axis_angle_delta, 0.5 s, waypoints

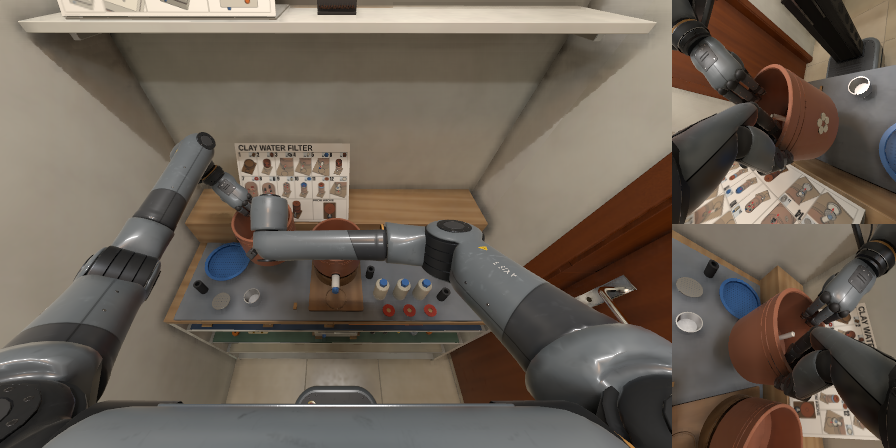R 533 162 301, 16 -32 -93, 67 73 -13, 1, tips 17 38 123, 24 56 124, 6 57 124, -14 62 120. L 644 297 300, 35 -11 -93, 60 79 13, 1, tips 17 -40 123, 24 -57 125, 6 -58 124, -14 -42 56. Base. Head 0 50. Camera 131 2 842, 64 0 -77, 0 -100 0

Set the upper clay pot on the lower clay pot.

right position: -0.2 -0.1 2.9; rotation: -0.06 -0.35 -0.93 0.3; gripper: 0.0; thumb: 0.4 2.6 -1.2; index: -0.1 -1.5 -0.7; middle: 0.0 -0.8 -0.4; ring: 0.0 -0.4 -0.1
left position: -0.2 -0.1 2.9; rotation: 0.49 -0.86 0.13 0.4; gripper: 0.0; thumb: 0.4 -2.7 -1.3; index: -0.1 1.7 -0.7; middle: 0.0 1.1 -0.5; ring: 0.0 0.0 0.0
base: 0.0 0.0 0.0
head: 0.2 0.0
